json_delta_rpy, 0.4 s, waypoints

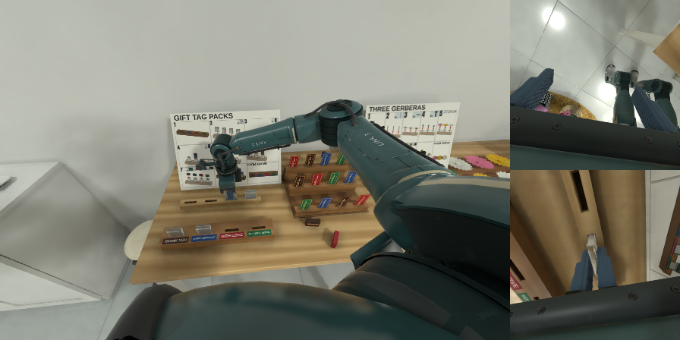R 500 -150 52, 0 0 -100, 92 -39 0, 8. L 352 378 213, 0 0 -100, 0 -100 0, 110. Base. Head -28 42. Camera 103 -39 536, 65 -35 -67, -47 -88 0

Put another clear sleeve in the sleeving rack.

{"right": {"position": {"x": -3.2, "y": 1.9, "z": 27.3}, "grip": 0.00}, "base": {"forward": -0.1, "left": 0.0, "turn_left": 0.0}}
